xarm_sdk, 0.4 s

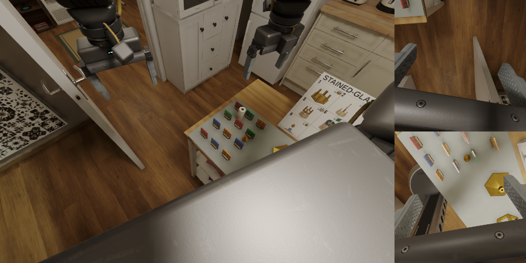R 404 -378 398, 0 0 -100, 0 -100 0, 110. L 457 2 430, 0 0 -100, 0 100 0, 110. Base. Head -24 59. Camera 112 -28 717, 47 -21 -86, -41 -91 0
right.set_servo_cartesian([403.9, -377.7, 398.1, 180.0, 0.0, -0.1])
right.set_gripper_position(850)
left.set_servo_cartesian([457.1, 1.7, 429.6, 180.0, 0.0, -180.0])
left.set_gripper_position(850)
base.move(0.0, 0.0, 0.0)
head.move(-24.1, 59.2)

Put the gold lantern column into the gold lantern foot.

left.set_servo_cartesian([457.1, 1.6, 429.6, 180.0, 0.0, -180.0])
base.move(-25.8, -0.1, 0.2)
